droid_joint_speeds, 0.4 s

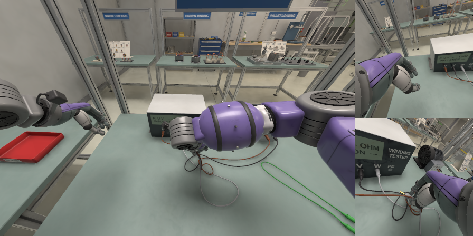R joints 109 21 -105 113 57 -103 142, 455 -58 106, 4 4 -100, 67 -74 0, 6, tips 15 36 124, 24 58 125, 6 55 126, -10 42 56. L joints 123 90 -96 135 66 -62 79, 432 275 241, 13 -35 -93, -94 -34 0, 23, tips 15 -27 124, 24 -65 125, 6 -66 125, -10 -40 66. Torso joints 471. Base. Camera 153 5 521, 78 4 -63, 5 -100 0

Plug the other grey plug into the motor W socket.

[-0.01, 0.54, -0.03, 0.03, 0.04, -0.01, 0.12, 1.00, 0.000, 0.000, 0.000, 0.000, 0.000, 0.000, 0.000, 0.000, 0.000, 0.000, 0.000, 0.000, -0.01, 0.00, -0.01, 0.00, -0.01, 0.01, 0.00, 0.75, 0.000, 0.000, 0.000, 0.000, 0.000, 0.000, 0.000, 0.000, 0.000, 0.000, 0.000, 0.000, 0.002, 0.000, 0.000, 0.000]
